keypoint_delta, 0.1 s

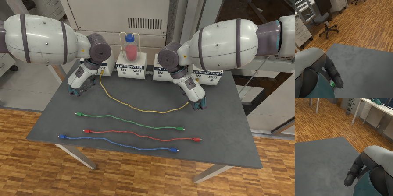R 208 549 388, 19 98 11, 51 0 -86, 13, tips 24 34 134, 26 82 135, 9 55 92. L -304 549 460, -8 98 16, 72 -5 69, 13, tips 24 -35 133, 26 -82 135, 8 -54 92. Base. Head 7 53. Camera 631, 0 80 60, 100 0 0

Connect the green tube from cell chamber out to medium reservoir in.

R487504483507501489494501493t500500500i500500500m500500500 L498503483486501495499500495t500500500i500500500m500500500 B500500500
